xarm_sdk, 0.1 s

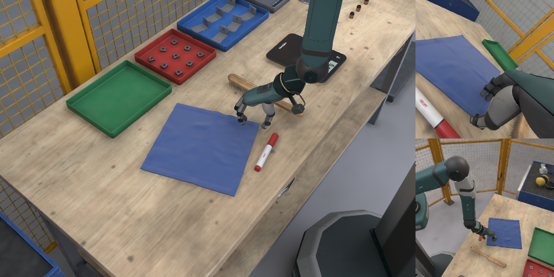R 491 -149 944, 4 2 -100, 92 -40 3, 42, tips 15 18 124, 21 75 125, 4 75 125. Camera 697 625 1788, -7 -65 -76, -99 11 -1
arm.set_servo_cartesian([491.1, -149.5, 943.5, 178.3, -2.0, 66.4])
arm.set_gripper_position(368)
arm.move_thumb(15.2, 18.2, 124.4)
arm.move_index(21.2, 74.6, 125.4)
arm.move_middle(3.8, 74.8, 125.4)

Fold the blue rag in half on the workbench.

arm.set_servo_cartesian([485.9, -164.2, 921.4, 177.7, -1.9, 64.9])
arm.set_gripper_position(370)
arm.move_thumb(15.4, 17.9, 124.4)
arm.move_index(20.9, 75.4, 125.3)
arm.move_middle(3.7, 74.7, 126.1)
